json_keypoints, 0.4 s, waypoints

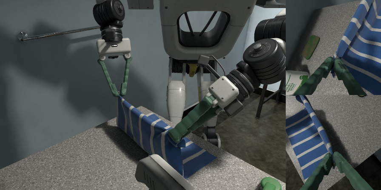R 558 -327 1037, 48 14 -87, 29 -96 0, 2. L 757 -170 1032, 20 -74 -64, -68 36 -64, 2. Camera 1212 -224 1365, -89 -4 -45, -5 100 0
{"right": {"points": [500.9, -344.4, 1141.3, 554.6, -316.4, 1037.1, 561.2, -337.8, 1037.2]}, "left": {"points": [732.0, -81.1, 1108.8, 749.1, -166.0, 1024.9, 764.0, -173.9, 1038.8]}}

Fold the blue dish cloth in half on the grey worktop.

{"right": {"points": [507.0, -353.7, 1094.1, 560.8, -324.4, 990.2, 568.2, -348.4, 990.3]}, "left": {"points": [732.1, -81.9, 1060.6, 748.5, -165.0, 975.0, 762.6, -172.4, 987.2]}}
